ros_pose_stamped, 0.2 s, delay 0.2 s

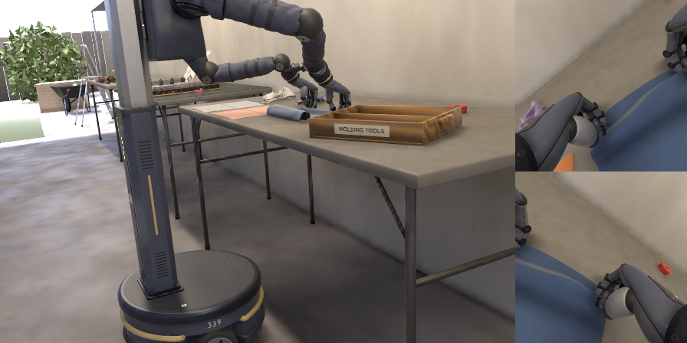R 607 -105 813, 0 7 -100, 100 -3 0, 0, tips 16 44 121, 21 57 124, 4 57 123, -12 55 121, -27 56 109. L 604 84 813, 0 -7 -100, -100 3 0, 0, tips 16 -46 120, 21 -55 124, 4 -58 123, -13 -55 122, -28 -57 109. Base. Camera -417 -1678 1086, 39 89 -25, 91 -42 -8
right_pose: {position: {x: 0.6067, y: -0.1054, z: 0.8134}, orientation: {x: -0.717, y: -0.696, z: -0.026, w: 0.025}}
right_gripper: {position: 0.0000}
right_thumb: {thumb_x: 0.0163, thumb_y: 0.0443, thumb_z: 0.1211}
right_index: {index_x: 0.0211, index_y: 0.0567, index_z: 0.1241}
right_middle: {middle_x: 0.0044, middle_y: 0.0569, middle_z: 0.1232}
right_ring: {ring_x: -0.0122, ring_y: 0.0545, ring_z: 0.1213}
right_little: {little_x: -0.0275, little_y: 0.0562, little_z: 0.1094}
left_pose: {position: {x: 0.6044, y: 0.0844, z: 0.8132}, orientation: {x: 0.696, y: -0.717, z: 0.025, w: 0.026}}
left_gripper: {position: 0.0000}
left_thumb: {thumb_x: 0.0156, thumb_y: -0.0461, thumb_z: 0.1205}
left_index: {index_x: 0.0211, index_y: -0.0552, index_z: 0.1238}
left_middle: {middle_x: 0.0043, middle_y: -0.0584, middle_z: 0.1229}
left_ring: {ring_x: -0.0126, ring_y: -0.0555, ring_z: 0.1215}
left_little: {little_x: -0.0277, little_y: -0.0575, little_z: 0.1090}
base: {forward: 0.0000, left: 0.0000, turn_left: 0.000}

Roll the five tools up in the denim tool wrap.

right_pose: {position: {x: 0.6055, y: -0.1052, z: 0.8191}, orientation: {x: -0.717, y: -0.696, z: -0.023, w: 0.027}}
right_gripper: {position: 0.0004}
right_thumb: {thumb_x: 0.0171, thumb_y: 0.0506, thumb_z: 0.1189}
right_index: {index_x: 0.0208, index_y: 0.0508, index_z: 0.1221}
right_middle: {middle_x: 0.0044, middle_y: 0.0558, middle_z: 0.1232}
right_ring: {ring_x: -0.0122, ring_y: 0.0544, ring_z: 0.1213}
right_little: {little_x: -0.0273, little_y: 0.0562, little_z: 0.1094}
left_pose: {position: {x: 0.6032, y: 0.0847, z: 0.8188}, orientation: {x: 0.696, y: -0.717, z: 0.021, w: 0.029}}
left_thumb: {thumb_x: 0.0166, thumb_y: -0.0506, thumb_z: 0.1188}
left_index: {index_x: 0.0207, index_y: -0.0506, index_z: 0.1221}
left_middle: {middle_x: 0.0042, middle_y: -0.0586, middle_z: 0.1235}
left_ring: {ring_x: -0.0127, ring_y: -0.0563, ring_z: 0.1217}
left_little: {little_x: -0.0277, little_y: -0.0574, little_z: 0.1090}
